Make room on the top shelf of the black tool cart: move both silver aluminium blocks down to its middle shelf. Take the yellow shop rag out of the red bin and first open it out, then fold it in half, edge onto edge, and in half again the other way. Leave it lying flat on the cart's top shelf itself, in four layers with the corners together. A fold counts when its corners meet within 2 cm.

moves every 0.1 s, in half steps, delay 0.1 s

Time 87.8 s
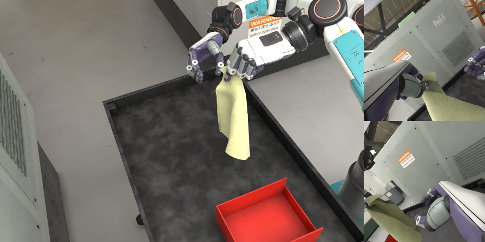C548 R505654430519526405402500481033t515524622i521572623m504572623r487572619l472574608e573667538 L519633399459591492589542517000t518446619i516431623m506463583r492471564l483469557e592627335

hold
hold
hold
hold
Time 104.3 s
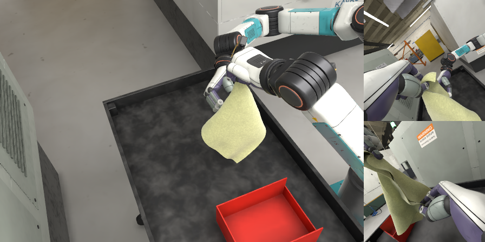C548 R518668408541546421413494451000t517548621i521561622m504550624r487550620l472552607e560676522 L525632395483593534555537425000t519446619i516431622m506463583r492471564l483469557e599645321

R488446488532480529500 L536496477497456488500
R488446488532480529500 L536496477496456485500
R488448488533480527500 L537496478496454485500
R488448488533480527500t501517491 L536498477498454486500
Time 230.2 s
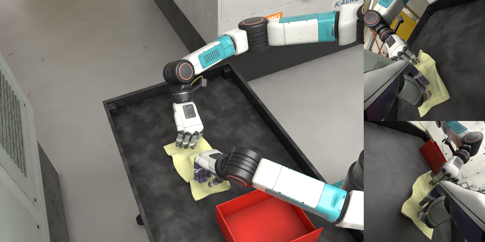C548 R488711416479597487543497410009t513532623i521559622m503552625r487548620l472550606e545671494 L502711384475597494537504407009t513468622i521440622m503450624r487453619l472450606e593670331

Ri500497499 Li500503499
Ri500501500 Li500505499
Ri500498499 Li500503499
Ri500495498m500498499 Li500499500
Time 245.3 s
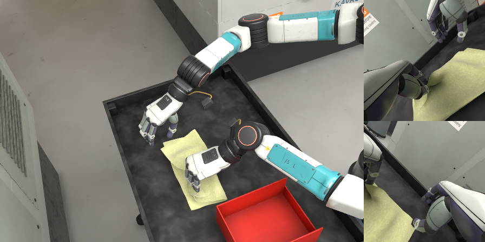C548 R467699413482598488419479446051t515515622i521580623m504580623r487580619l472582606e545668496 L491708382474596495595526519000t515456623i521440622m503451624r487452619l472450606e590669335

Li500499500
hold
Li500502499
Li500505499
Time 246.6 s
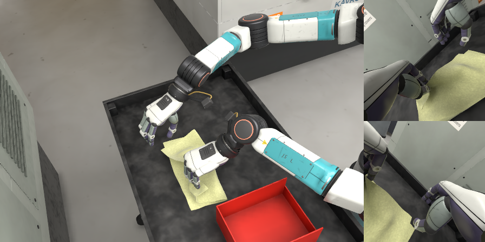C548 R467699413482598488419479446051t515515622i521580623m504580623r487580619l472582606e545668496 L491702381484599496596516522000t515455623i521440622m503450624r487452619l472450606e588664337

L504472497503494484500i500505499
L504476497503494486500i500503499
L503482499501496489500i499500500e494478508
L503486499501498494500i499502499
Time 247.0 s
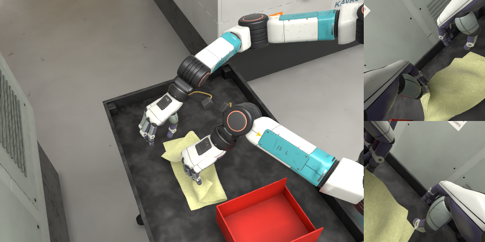C548 R467699413482598488419479446051t515515622i521580623m504580623r487580619l472582606e545669496 L492697381495600498597506526000t515456623i521441622m503450624r487452619l472450606e586659339

L501492498502498496500i500505498
Li500503499
Li500499500
Li500498501
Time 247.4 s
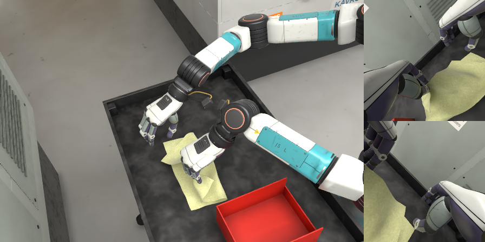C548 R467698413482598488419479446051t515515622i521580623m504580623r487580619l472582606e545669496 L492696381496600499596504526000t515456623i521441622m503450624r487452619l472450606e585658340

hold
hold
Li500502500
Li500505499
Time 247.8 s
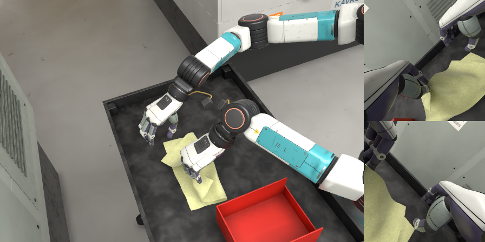C548 R467699413482598488419479446051t515515622i521580623m504580623r487580619l472582606e545669496 L492696381496600499596504526000t515455623i521440622m503450624r487452619l472450606e585658340

hold
Li500505499
Li499505498
hold
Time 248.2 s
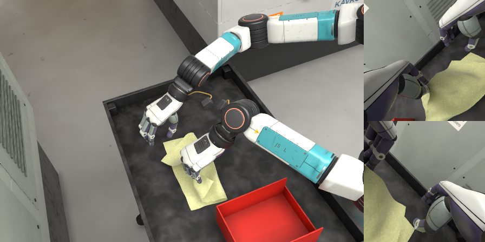C548 R467699413482598488419479446051t515515622i521580623m504580623r487580619l472582606e545669496 L492696381496600499596504526000t515456623i522442622m503450624r487452619l472450606e585658340

Li499504499
Li500498500
hold
Li500501500
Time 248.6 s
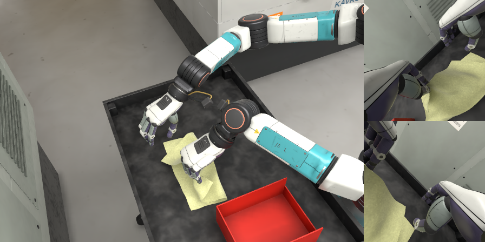C548 R467699413482598488419479446051t515515622i521580623m504580623r487580619l472582606e545669496 L492696381496600499596504526000t515455623i521441622m503451624r487452619l472450606e585658340

Li500505499
hold
Li500505499
hold
Li500505498
hold
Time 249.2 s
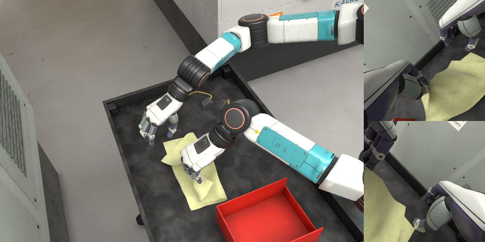C548 R467699413482598488419479446051t515515622i521580623m504580623r487580619l472582606e545669496 L492696381496600499596504526000t515456624i522442622m503451624r487452619l472450606e585658340

R501498498500498500500t500504500i500496500m500497500r500497500l500497501 Li499504499
R500498496498494499500t500503499i500498500m500499500r500495500l500495501 L501500498499500497500i499497500
R497500492494490499500t500509498i500495500m500498499 L498502499500502496500
R496502489492484498500t500501500i500498500m500498500r500499500l500499500 L496502500502502496500i500499500
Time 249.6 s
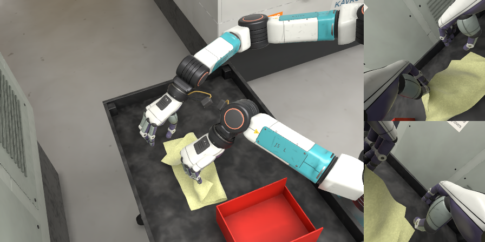C548 R466698412483598485421478443044t515519621i521577623m504578623r487576619l472578607e545669496 L492696381498600499597502526000t515455623i521441622m503451624r487452619l472450606e585658340

R496504485493480496500t500501500m500499500r500499500l500499500 L495504497503502495500i500498501
R494504481493476496500t500508499i500494500m500496500 L495504497501504494500i500498501
R493504479490474497500t500500501i500499500m500498500 L493504496501504494500i500500501
R491506478488472497500t500504500i500498500 L492506498502504492500i500503499
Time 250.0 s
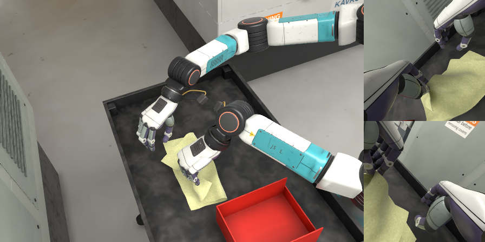C548 R465700408489597477431476431035t515524621i521572623m504575623r487575619l472577607e544670492 L491697380503600500597498524000t515455623i521439623m503450624r487452619l472450606e584658343

R494508477487472496500t500496501i500503500 L490508497503504490500i500505499
R496510476488476497500 L488512497503504488500i500503499
R498516477492482498500 L488516497502504487500i500501500
R502522479496488500500 L487520498503506486500
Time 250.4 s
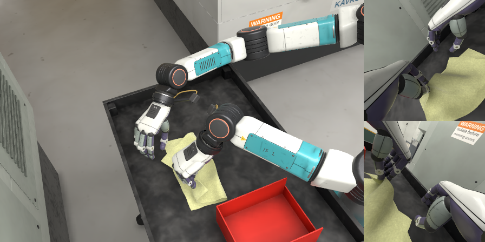C548 R464702402497595468444472422039t515521622i521575623m504575623r487575619l472577607e543673484 L488700380511599502597488520000t515455623i521440622m503450624r487452619l472450606e582658348

R503524484498492499500 L487520498503506486500
R503518488 L491516500501506489500i500503499
R504512493 L494510499501504494500i500505499
L498504499i500504499
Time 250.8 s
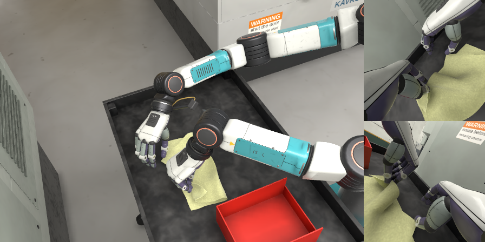C548 R465707399499594467447471420040t515521622i521575623m504575623r487575619l472577607e543675480 L486704379520598503597479516000t515455623i522441622m503451624r487452619l472450606e579658356

Li499500500
Li499503499
Li500505498
Li500504499
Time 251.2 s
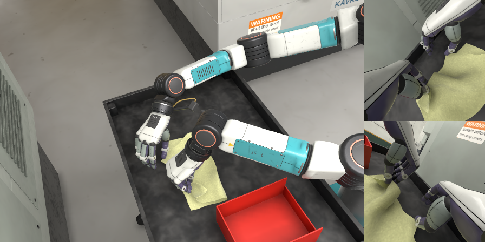C548 R465707399499594467447471420040t515521622i521575623m504575623r487575619l472577607e543675480 L486704379520598503597480516000t515456623i521441622m503451624r487452619l472450606e579658356

Li500499500
hold
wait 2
Li500499500
L500498500501500498500
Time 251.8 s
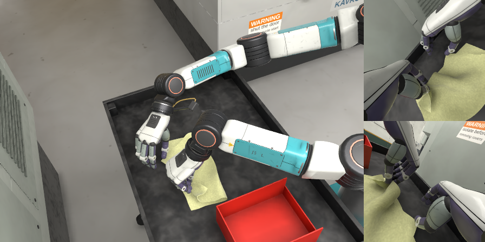C548 R465707399499594467447471420040t515521622i521575623m504575623r487575619l472577607e543675480 L486704379520598503597480516000t515455623i521440622m503451624r487452619l472450606e579658356

hold
hold
Lt500493497i500497501m501503499r500496500l500496501
Lt501485493i499501500m501505498
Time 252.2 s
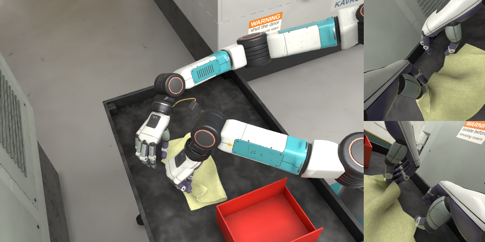C548 R465707399499594467447471420040t515521622i521575623m504575623r487575619l472577607e543675480 L486704379521598503596479516000t515455623i521439622m503450624r487452619l472450606e579657357

Lt502479489i499506498m501508496r500497500
Lt502479489i499509498
hold
hold
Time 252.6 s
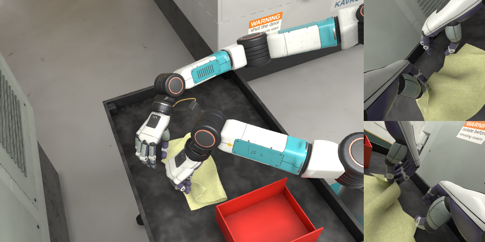C548 R465707399499594467447471420040t515521622i521575623m504575623r487575619l472577607e543675480 L486704379521598503596479516000t516449621i521436623m504453623r487448619l472447607e579657357

Li500511497m501506497r500501500
Ll500501500
hold
hold
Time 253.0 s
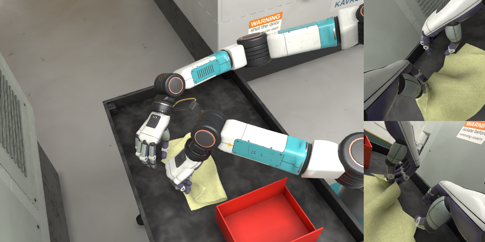C548 R465707399499594467447471420040t515521622i521575623m504575623r487575619l472577607e543675480 L486704379521598503596479516000t516448621i522435623m504454622r487449619l472447607e579657357

hold
R501504498
R501508498
R501512498
R500510500
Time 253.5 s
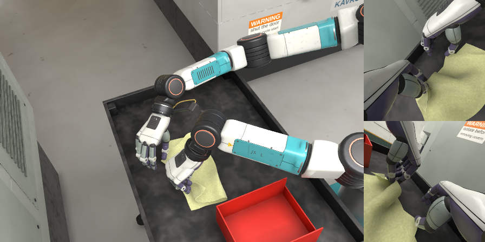C548 R465709399499594467447471420040t515521622i521575623m504575623r487575619l472577607e544676480 L486704379521598503596479516000t516448621i522435623m504455622r487449619l472447607e579657357

hold
hold
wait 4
R500502500497500501500
hold
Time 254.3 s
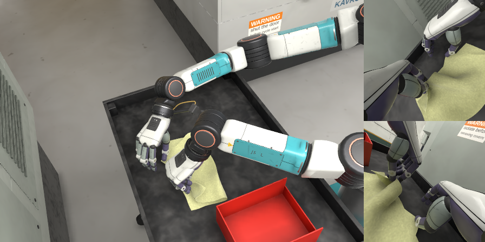C548 R465709399498594467447471420040t515521622i521575623m504575623r487575619l472577607e544677480 L486704379521598503596479516000t516448621i522435623m504455622r487449619l472447607e579657357

R502504501
R502504501t499499500
R500504504
R498504508t499498500
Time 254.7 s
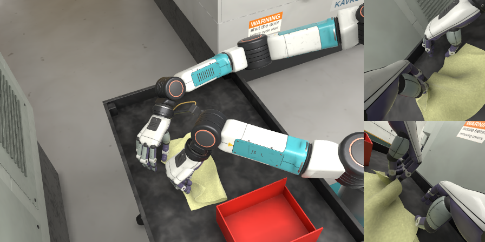C548 R465710399498594466447470421039t516522622i521575623m504575623r487575619l472577607e544677480 L486704379521598503596479516000t516448621i522435623m504455622r487449619l472447607e579657357

R497504516
R496504522t499497500
R496504527t498496501
R498506528
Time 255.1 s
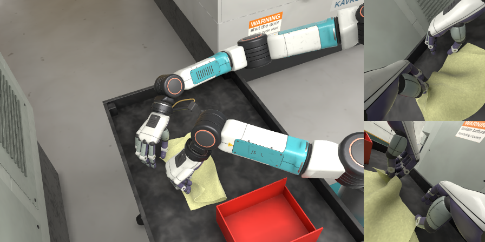C548 R464710403498594466447470421038t516522621i521575623m504575623r487575619l472577607e544677482 L486704379521598503596479516000t516448621i522435623m504455622r487449619l472447607e579657357

R497506530t498495501
R497508530t498494501
R497508525t498493501
R499506524t497492501
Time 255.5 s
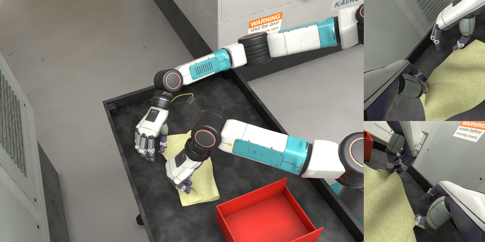C548 R463710409498594465447470421037t516524621i521575623m504575623r487575619l472577607e545678485 L487704379521598503596479516000t516448621i522435623m504455622r487449619l472447607e579657357

R501506521t497491501
R505506518
R506506514t496491501
R507506512t496491501
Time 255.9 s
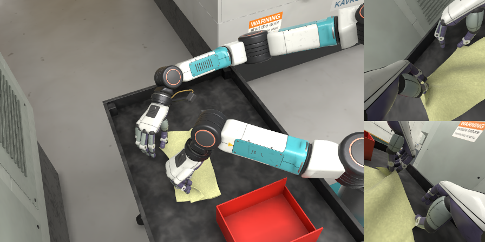C548 R463710412498594466447470421038t516522621i521575623m504575623r487575619l472577607e546678488 L486704379521598503596479516000t516448621i522435623m504455622r487449619l472447607e579657357

R507508508t496490501
R506508505
Rt496490502
Rt497490502
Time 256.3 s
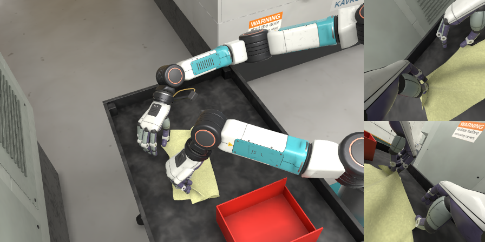C548 R464710413498594465447470421039t515521622i521575623m504575623r487575619l472577607e546678490 L486704379521598503596479516000t516448620i522434623m504455622r487449619l472447607e579657357

hold
Rt497489501
Rt497489501
R500498500t498495501i500499500m500499500r500499500l500498500
R502490501502498501500t500499500m499500500r500496500l501496501
R503484504503494504500t501508498i500496500m500498500r500495500l500496501
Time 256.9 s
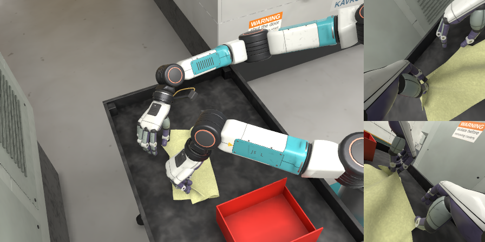C548 R464709413498594466447470420042t514518623i521575623m504575623r487574619l472575607e546678490 L486704379521598503596479516000t516448620i522434623m504455622r487449619l472447607e579657357

R505484503505484507500t501503499i500498500r500499500l501500500
R509488500508476511500t501506499i500498500r500499500l500499500
R511494496511470514500t500498501i500501500r500502500l500502500
R511498496512464517500
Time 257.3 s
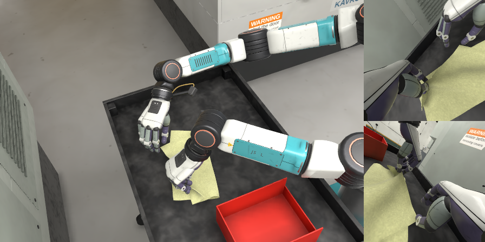C548 R466707413496596471464472411033t516524621i521572623m504573623r487572619l473574608e545676487 L486704379521598503596479516000t516448620i522434623m504455622r487449619l472447607e579657357

R512500497514460518500
R514500498514458520500
R513498500516456521500
R514500498517456520500
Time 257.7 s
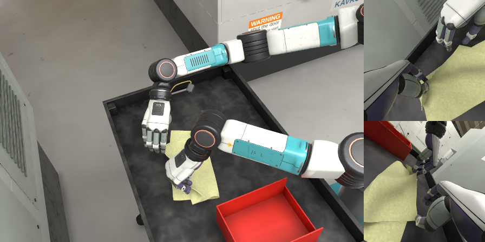C548 R468707413489597480498479402036t515522622i521573623m504573623r487573619l472575608e543672481 L486704379521598503596479516000t516448620i522434623m504455622r487449619l472447607e579657357

R512500497515460519500
R512502497514462518500
R509500500513466515500
R509502500510472512500
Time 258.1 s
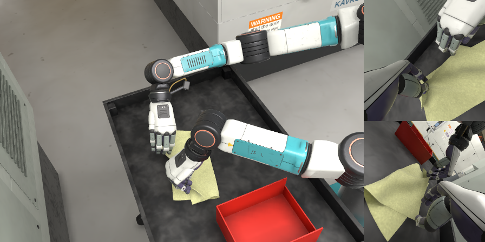C548 R470708413481597486529492405036t515522622i521573623m504573623r487573619l472575608e541669475 L486704379521598503596479516000t516448620i522434623m504455622r487449619l472447607e579657357

R507512499507480508500
R504520500506488505500
R503514499503494504500
R502504501
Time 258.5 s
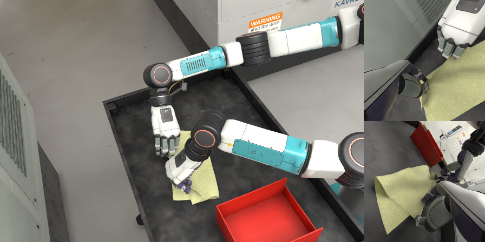C548 R471711413478597487540497408036t515522622i521573623m504573623r487573619l472575608e541669473 L486704379521598503596479516000t516448620i522434623m504455622r487449619l472447607e579657357

hold
hold
R500494496
R500492491
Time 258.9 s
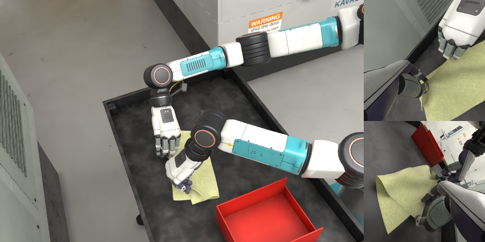C548 R471710413478597487540497408036t515522622i521573623m504573623r487573619l472575608e541669473 L486704379521598503596479516000t516448620i522434623m504455622r487449619l472447607e579657357

R500496487
R499502488
R499502493
R501502498
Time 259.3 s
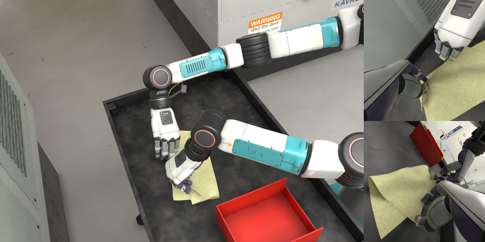C548 R471711410478597487540497408036t515522622i521573623m504573623r487573619l472575608e541668470 L486704379521598503596479516000t516448620i522434623m504455622r487449619l472447607e579657357

hold
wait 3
R500500500
R500502500
R500504500
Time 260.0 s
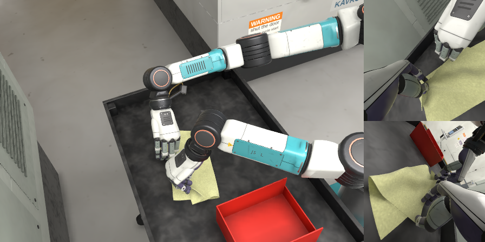C548 R471711410478597487540497408036t515522622i521573623m504573623r487573619l472575608e541668470 L486704379521598503596479516000t516448620i522434623m504455622r487449619l472447607e579657357

R502506501
R503506499t500504500i500497500m500497500r500497500l500497500
R502508496t500505500i500496500m500496500r500495500l500495500
R503508495i500496500m500496500l500495500
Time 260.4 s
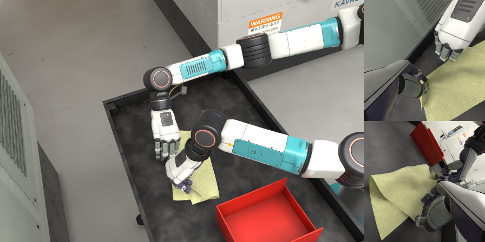C548 R471712410477597487540497408034t514523622i521572623m504571623r487572619l472574608e541669470 L486704379521598503596479516000t516448620i522434623m504455622r487449619l472447607e579657357

R503508495t501505500i500496500m500496500r500495500l500494500
R503508495t501505500i500496500m500496500r500495500l500494500
R503508495i500496500m500496500l500494500
R503510495t501505500i500495500m500496500r500495500l500495500
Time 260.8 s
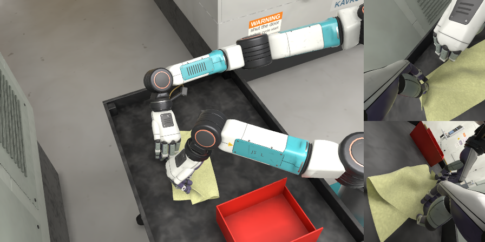C548 R471712409477596487540497408025t514527622i521567623m504566623r487565619l472566608e541669470 L487704379521598503596479516000t516448620i522434623m504455622r487449619l472447607e579657357

R504510495t501505500i500495500m500496500r500495500l500496500
R504508495t502505500i500495499m500496500r500495500l500496500
R503510495t502506500i500495499m500496500r500495500l500496500
R504510493t502507499m500496500r500495500l500496500
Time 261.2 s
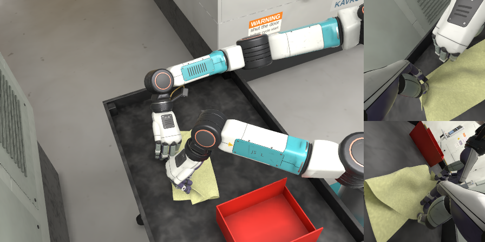C548 R472712408477596487539497408017t513530622i521563623m504561623r487559619l472561608e542669470 L487704379521598503596479516000t516448620i522434623m504455622r487449619l472447607e579657357

R504510493m500496500r500495500l500496500
Rt502507499m500496500r500495500l500495499 L500500500
R504508497m500496500r500495500l500495499
Rt502506500m500496500r500495500l500495499
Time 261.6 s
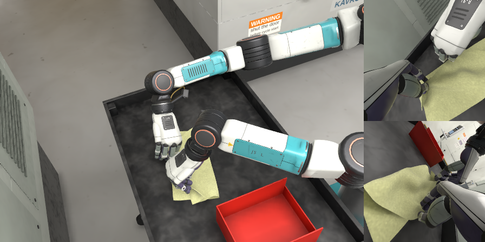C548 R472712407477596487539497408009t513534622i521559622m504556623r487553619l472555607e542669469 L487704379521598503596479516000t516448620i522434623m504455622r487449619l472447607e579657357

Rt502505500m500496500r500495500l501500500
R502510501t502505500m500496500l501498500
Rt502505500m500496500l500498499
Rt502504500i500505501m500496500
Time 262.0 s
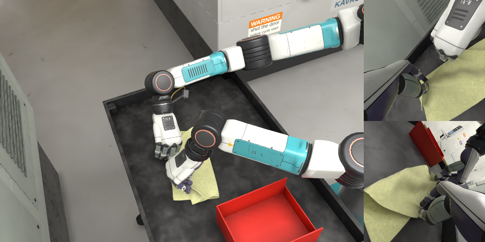C548 R472712407477596487540497408000t513540622i521559622m504552623r487548619l473552607e542669469 L487704379521598503596479516000t516448620i522434623m504455622r487449619l472447607e579657357

Rt502505500m500496500
Rt502505500
Rt502506499
Rt502505498i501500500r500503500l500502501
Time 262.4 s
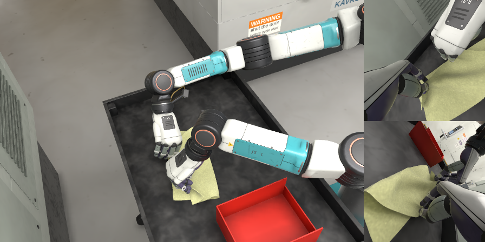C548 R472712407477596487539497408000t513542623i520562623m504550624r487547619l472550606e542669469 L487704379521598503596479516000t516448620i522434623m504455622r487449619l472447607e579657357

Rt503513494i500495499m500494497r500502500
R500500500t504520490i500491498m500491496
R503502499t504522489i500490497m501491495
hold
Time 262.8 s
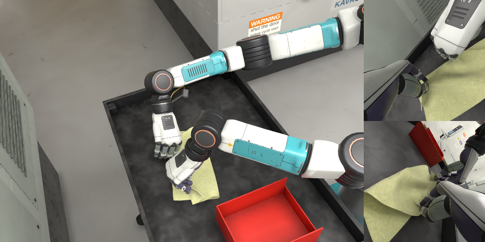C548 R472712407477597487540497408000t515548621i521560622m503547623r487549619l472552607e542669469 L486704379521598503596479516000t516448620i522434623m504455622r487449619l472447607e579657357

Rt502512495i499494499m501496498l500499500
Rt502513494i499493498m500495498
R500500500t502515492i499491498m500494497
R500498500t502517491i499490497
R500494500
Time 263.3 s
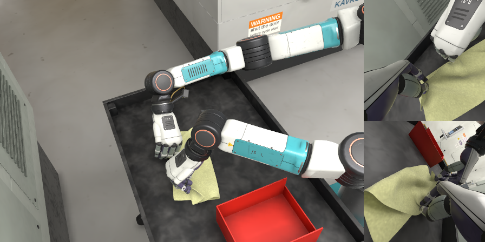C548 R472712407478597487540497408000t515548621i521561622m503547623r487549619l472551606e542669469 L486704379521598503596479516000t516448620i522434623m504455622r487449619l472447607e579657357

R502488501t502511494i499493498m501496498
R502484501t501506497i500496499m501498499
R500480500
R500478500
